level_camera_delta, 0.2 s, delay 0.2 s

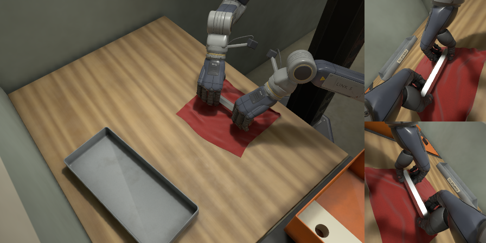R 75 734 614, 0 100 0, -23 0 -97, 14, tips 20 30 124, 21 63 126, 4 56 124, -13 53 122, -28 56 110. L 161 733 528, 0 100 -1, 98 0 21, 12, tips 21 -35 123, 21 -65 126, 5 -58 124, -12 -57 122, -28 -58 110. Base. Camera 1574, -4 81 58, 100 5 0

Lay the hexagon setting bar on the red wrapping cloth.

R500502500500499500486t497511497i500489497m500500500r500500500l500500500 L501502501500501500488t494489496i500513497m500500500r500500500l500500500
